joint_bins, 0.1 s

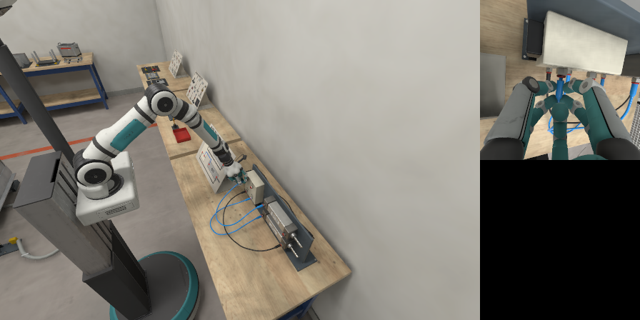R joints -8 51 99 121 -23 15, 675 4 171, 33 -29 -90, -69 -72 -2, 18, tips 0 -22 147, 19 -6 145, 3 7 141, 12 -17 93, -12 -3 142. Torso joints 920. Base. Camera 292 -776 1090, 33 68 -65, 90 -43 1

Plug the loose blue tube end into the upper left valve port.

128 129 126 130 127 125 28 128 129 127 131 128 130 128 128 128 128 128 128 128 128 128 128 128 128 128
